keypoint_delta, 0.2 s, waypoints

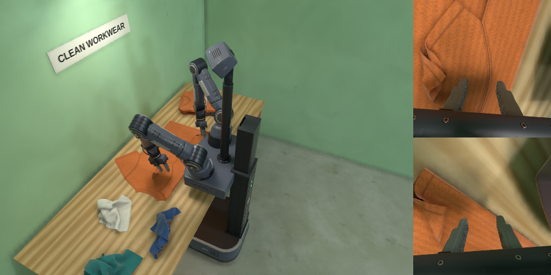R -32 1318 1453, 12 94 -32, 32 -34 -88, 45. L -278 1316 1122, 32 94 -10, 90 -34 -27, 45. Base. Camera 2184, 0 68 73, 100 1 0

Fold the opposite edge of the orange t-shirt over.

R504512499 L504527499501499501502500500 B500500500
